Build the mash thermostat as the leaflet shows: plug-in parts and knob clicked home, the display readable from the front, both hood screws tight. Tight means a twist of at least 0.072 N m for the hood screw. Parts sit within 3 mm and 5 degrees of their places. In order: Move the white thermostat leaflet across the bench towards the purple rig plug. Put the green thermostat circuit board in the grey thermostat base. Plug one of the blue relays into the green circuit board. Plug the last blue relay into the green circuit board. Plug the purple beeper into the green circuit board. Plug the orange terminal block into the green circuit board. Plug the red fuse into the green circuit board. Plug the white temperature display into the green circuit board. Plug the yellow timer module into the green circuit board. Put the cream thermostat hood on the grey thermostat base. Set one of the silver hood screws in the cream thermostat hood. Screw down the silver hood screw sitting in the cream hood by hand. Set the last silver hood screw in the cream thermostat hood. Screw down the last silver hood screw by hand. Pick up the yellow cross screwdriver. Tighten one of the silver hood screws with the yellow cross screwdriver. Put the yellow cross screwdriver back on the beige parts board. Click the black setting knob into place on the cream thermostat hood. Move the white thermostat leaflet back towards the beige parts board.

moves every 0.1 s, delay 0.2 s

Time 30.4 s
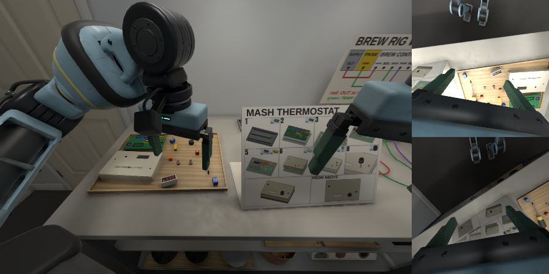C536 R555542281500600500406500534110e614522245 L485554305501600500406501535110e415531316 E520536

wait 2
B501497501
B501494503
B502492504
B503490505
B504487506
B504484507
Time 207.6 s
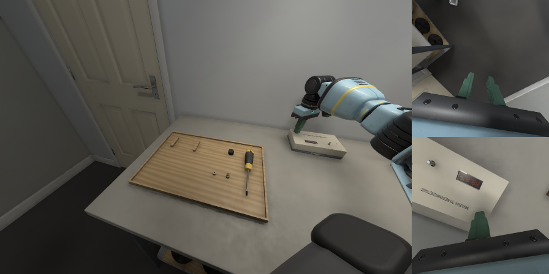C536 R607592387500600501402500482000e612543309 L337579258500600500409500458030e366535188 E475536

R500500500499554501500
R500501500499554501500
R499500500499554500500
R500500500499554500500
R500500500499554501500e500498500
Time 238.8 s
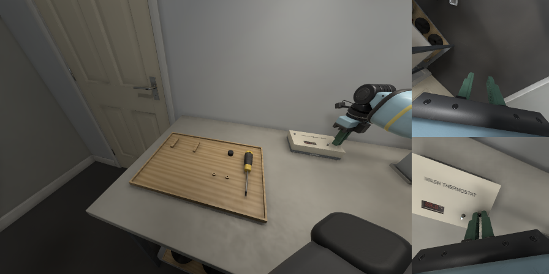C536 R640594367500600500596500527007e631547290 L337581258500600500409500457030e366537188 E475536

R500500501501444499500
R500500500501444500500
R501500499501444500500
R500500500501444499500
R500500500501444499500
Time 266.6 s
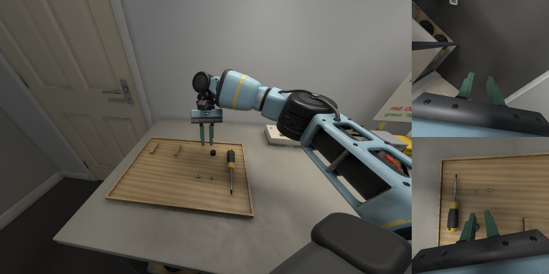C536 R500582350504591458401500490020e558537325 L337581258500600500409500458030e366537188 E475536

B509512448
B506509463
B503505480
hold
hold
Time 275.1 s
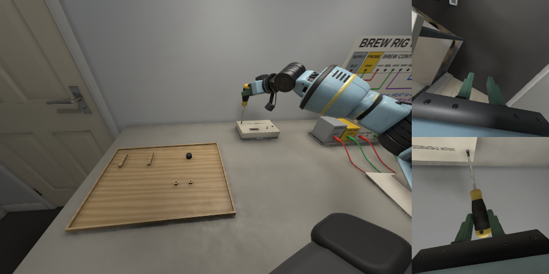C536 R545553411470550581406501465032e612540309 L337580258500600500409500458030e366537188 E475536

R502506501499527500500e475495515
R503506500499527500500
R503505501499527500500
R503505500499526500500
R502505500499517500500
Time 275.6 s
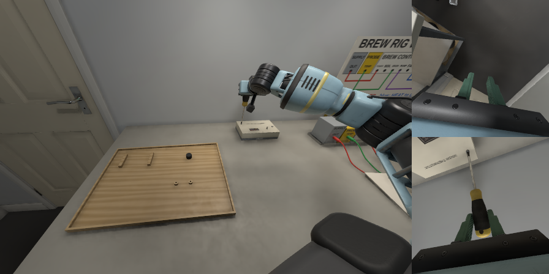C536 R546554411510550586401500512032e599537317 L337581258500600500409500458030e366537188 E475536

R502505500499508501500
R502505500499503501500
hold
R501505501499502500500
R501505501498510500500
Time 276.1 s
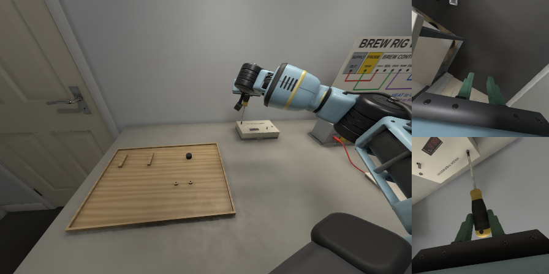C536 R546554411527550583405499531032e593537319 L337581258500600500409500458030e365537188 E475536

R502505500498519500500
R501505500499523500500
R502505499499525500500e460495509
R502505500499525501500
R502505499499524501500
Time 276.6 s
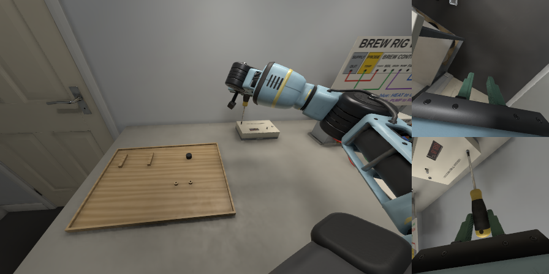C536 R547554411546550573416500554032e579535323 L337581258500600500409500458030e366537188 E475536

R502505499499517501500
hold
hold
R501505500
R501505500499503500500
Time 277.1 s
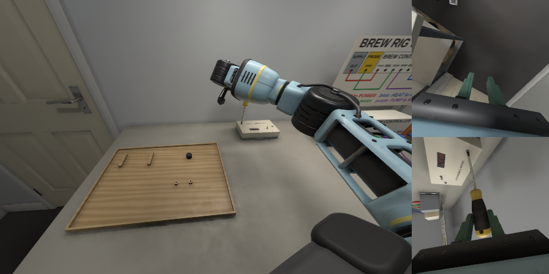C536 R547553411564550559432500574032e567534324 L337580258500600500409500458030e366537188 E475536

R501505500499507500500
R501505500499513501500
R501505500499517501500
R501505500499517501500
R501505499500512501500
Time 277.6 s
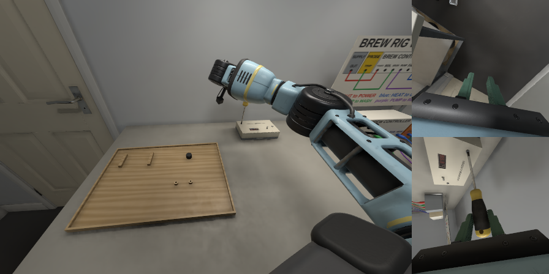C536 R547553411570550551441500581032e557534324 L337580258500600500409500458030e366537188 E475536

hold
hold
R501505501500498501500
R501503501500495501500
R501496500500496501500
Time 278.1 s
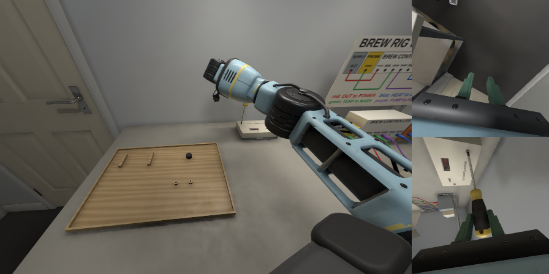C536 R547553410575550543450500587032e551534324 L337580258500600500409500458030e366537188 E475536

R502488500499497501500
R505485500500492500500
R509490499500485500500e546495500
R513495498500482500500e555498498
R516497498500478500500e559500494
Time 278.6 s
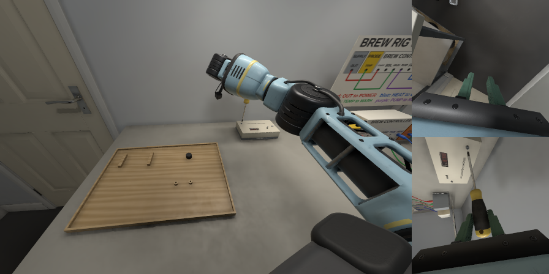C536 R548549410570551549443500582032e559533324 L337580258500600500409500458030e366537188 E475536

R517498498500473500500e567504487
R520500497500469500500e571507480
R523500497501465500500e574510471
R525500496501462500500e572509463
R525500495500461500500
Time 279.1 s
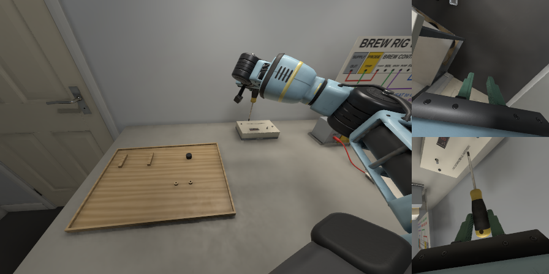C536 R556548409542551575413500549032e592534319 L337581258500600500409500458030e366537188 E475536

R523500495500461500500
R520499496501466500500
R518499496502471500500
R517498496501473500500
R517498497501475500500
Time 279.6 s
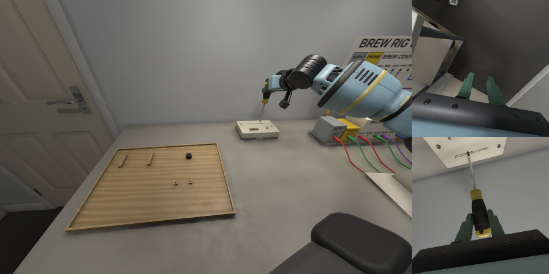C536 R569548407486551585401500484032e622539300 L337581258500600500409500458030e365537188 E475536

R517498497501476501500
R516500497501476500500
R516498497501475500500
R516498496501474500500
R514500496501477500500
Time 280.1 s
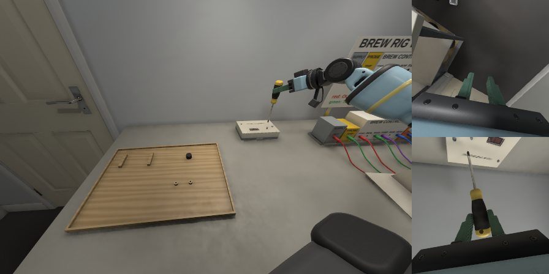C536 R578548405450550570419500442032e627541295 L337581258500600500409500458030e366537188 E475536

R507505497501485500500
R502507499501494500500
hold
R501502500
hold
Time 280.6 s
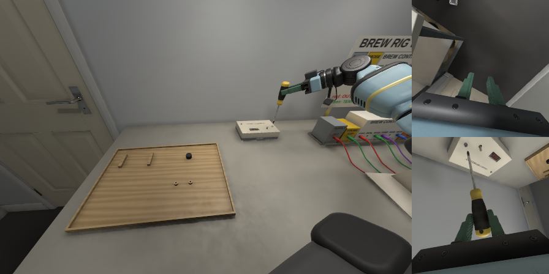C536 R583550404429549551442500419032e622541300 L337581258500600500409500458030e366537188 E475536

R500500500
hold
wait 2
R501504500
R501508501500499499500
R500508501
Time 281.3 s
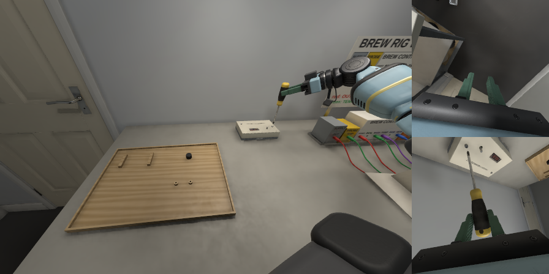C536 R583550404430549551442500419032e622541300 L337581258500600500409500458030e366537188 E475536

R499507500
R500505499
R501504500
hold
R500503501499502499500
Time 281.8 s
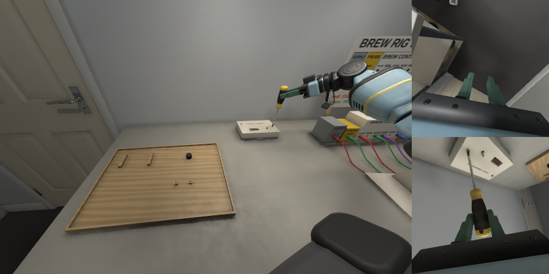C536 R584554404429550550442501418032e622543300 L337581258500600500409500458030e366537188 E475536

R501503501499510499500
R501504501499518499500
R502504500499523499500
R502505500499524499500
R502505500498524499500
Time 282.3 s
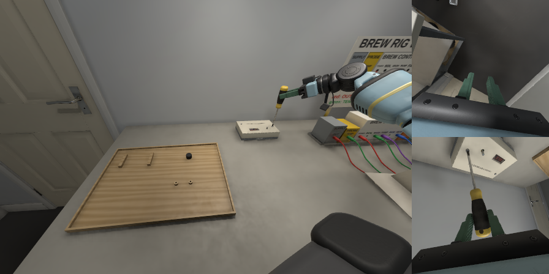C536 R584554405439549562429501430032e628543294 L337581258500600500409500458030e366537188 E475536

R502506501498523499500
R502506501497523500500
R502506500498522500500
R501505500498514500500
hold
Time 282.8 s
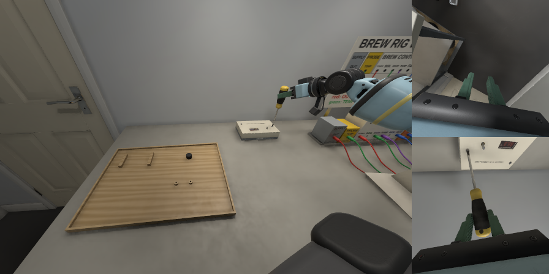C536 R584553405471549582406501466032e631543290 L337581258500600500409500457030e366537188 E475536

hold
R501505500498501500500
hold
R500505500
R500505500498502499500
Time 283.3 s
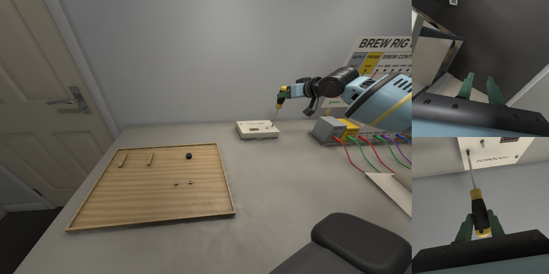C536 R585553405478548585403500474032e631543290 L337581258500600500409500458030e366537188 E475536

R500505500498510499500
R501506500497518500500
R502506500497523500500
R502506500498524500500
R502506500498525500500
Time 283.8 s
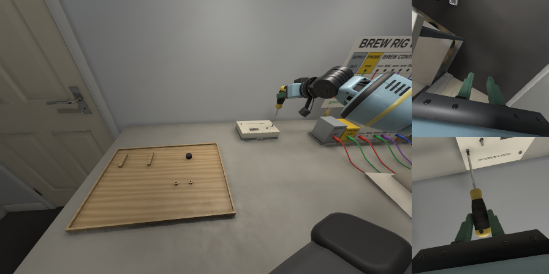C536 R585553405493548587400501491032e629543293 L337581258500600500409500458030e366537188 E475536

R503505500498524501500e483496520
R502505500498516501500
hold
hold
R501506500498498500500
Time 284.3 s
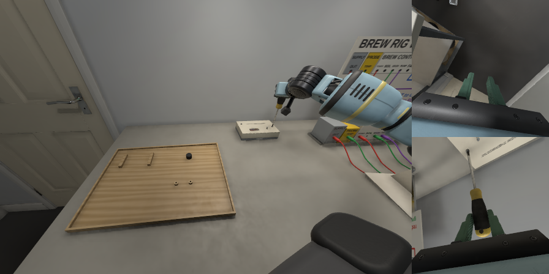C536 R585553405522548585403501525032e623542300 L337581258500600500409500458030e366537188 E475536

R501504500498495500500
R501495500498495500500
R499484499
R494477497495499500500
R486480494493499500500
